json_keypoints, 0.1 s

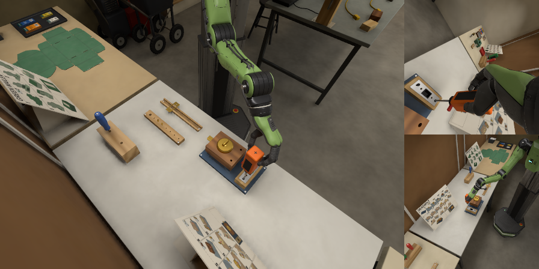R 697 -215 224, 21 -42 -88, 88 47 -1, 33, tips 15 21 124, 21 67 125, 4 72 125, -13 70 122. Base. Camera 923 -481 806, -51 18 -84, 32 95 1
{"arm": {"points": [672.1, -164.7, 329.6, 673.9, -227.3, 223.8, 720.8, -202.4, 223.3], "thumb": [14.6, 21.4, 123.8], "index": [20.7, 67.4, 124.9], "middle": [3.8, 71.6, 125.3], "ring": [-13.0, 70.3, 121.7]}, "base": [0.0, 0.0, 0.000]}

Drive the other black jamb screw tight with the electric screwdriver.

{"arm": {"points": [672.6, -165.4, 333.9, 681.5, -224.4, 228.1, 715.0, -206.6, 227.8], "thumb": [18.0, 56.1, 111.2], "index": [19.7, 52.6, 120.5], "middle": [4.5, 59.0, 121.1], "ring": [-12.2, 63.0, 119.8]}}
